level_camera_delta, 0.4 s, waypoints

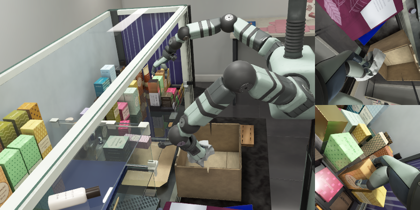R -58 665 1588, 1 100 -2, -99 1 15, 38, tips 16 12 105, 18 63 106, 3 62 106, -11 60 102. L 67 736 1013, 16 36 92, -48 -79 39, 0, tips 7 -40 102, 18 -38 104, 3 -47 109, -10 -38 103. Base. Camera 1093, -5 46 88, 99 11 0

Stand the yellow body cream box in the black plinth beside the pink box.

R502498498500500500485t500535489i499479494m500490497r500497499 L500500500t509476486i498515492m502517490r500500500 B500500500
